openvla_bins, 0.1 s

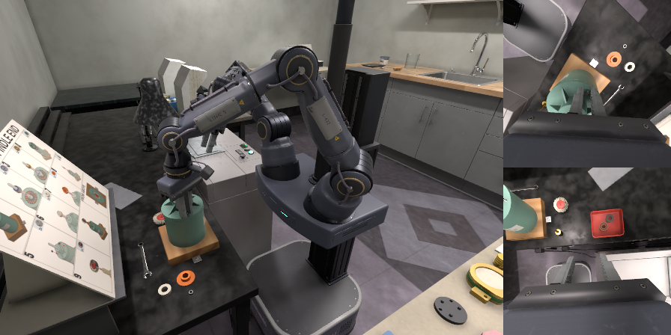R -169 -79 978, -33 90 30, -47 -43 77, 48. L -180 119 711, 1 87 49, -53 42 -74, 13. Base. Camera 1366, 0 -87 -49

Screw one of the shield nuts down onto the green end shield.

128 128 128 128 128 128 110 128 128 128 128 128 128 0 128 128 128
